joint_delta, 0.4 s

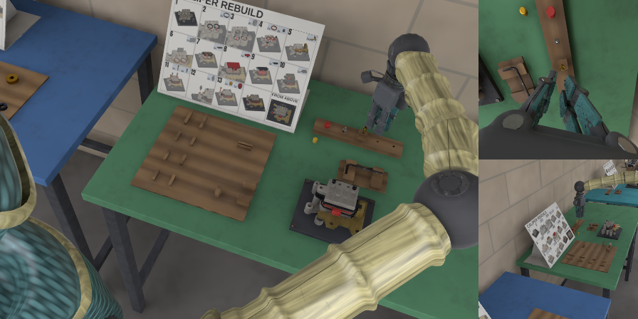R joints 113 36 53 68 116 78 -46, 928 -349 96, -1 -1 -100, 93 -36 0, 17. Torso joints 561. Base. Camera -6 -359 971, 57 24 -78, 47 -88 7

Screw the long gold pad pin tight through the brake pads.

R492492500498498491507500 B500500500
